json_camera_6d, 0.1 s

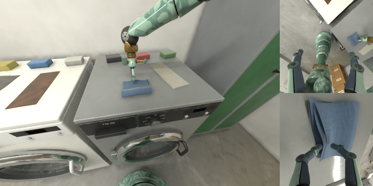R -31 -62 435, 4 88 48, 16 47 -87, 15, tips 0 -13 96, 0 13 96. L -248 -179 11, 0 73 68, 57 -56 60, 83, tips 0 50 96, 0 -49 97. Head -55 43. Camera 284, 0 -73 -68
{"right": {"position": [-0.031, -0.062, 0.435], "rotation": [0.986, -0.113, 0.124, 0.163, 0.466, -0.869], "gripper": 0.015, "thumb": [0.000, -0.013, 0.096], "index": [0.000, 0.013, 0.096]}, "left": {"position": [-0.248, -0.179, 0.011], "rotation": [-0.823, -0.388, 0.415, 0.568, -0.560, 0.603], "gripper": 0.083, "thumb": [0.000, 0.050, 0.096], "index": [0.000, -0.049, 0.097]}, "head": [-0.967, 0.749]}

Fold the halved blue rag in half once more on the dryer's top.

{"right": {"position": [-0.029, -0.076, 0.424], "rotation": [0.998, -0.039, 0.041, 0.057, 0.651, -0.757], "gripper": 0.066, "thumb": [0.000, -0.042, 0.096], "index": [0.000, 0.041, 0.097]}, "left": {"position": [-0.248, -0.179, 0.010], "rotation": [-0.823, -0.389, 0.414, 0.568, -0.561, 0.602], "gripper": 0.083, "thumb": [0.000, 0.050, 0.096], "index": [0.000, -0.049, 0.097]}, "head": [-0.967, 0.748]}
